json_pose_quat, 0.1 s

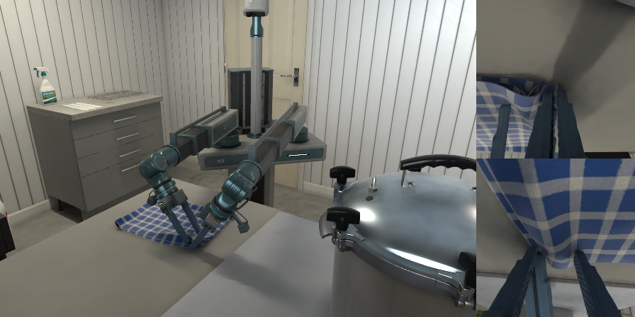R 652 -372 25, 42 42 -80, -71 71 0, 46. L 694 -369 18, -23 -50 -83, 91 -42 0, 4. Camera 1536 -403 597, -92 18 -35, 20 98 -1
{"right": {"position": [0.652, -0.372, 0.025], "rotation": [0.288, -0.364, 0.877, 0.122], "gripper": 0.046}, "left": {"position": [0.694, -0.369, 0.018], "rotation": [0.157, 0.808, 0.515, -0.241], "gripper": 0.004}}

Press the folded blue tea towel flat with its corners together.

{"right": {"position": [0.652, -0.372, 0.023], "rotation": [0.284, -0.365, 0.878, 0.118]}, "left": {"position": [0.694, -0.369, 0.017], "rotation": [0.156, 0.808, 0.515, -0.239], "gripper": 0.007}}
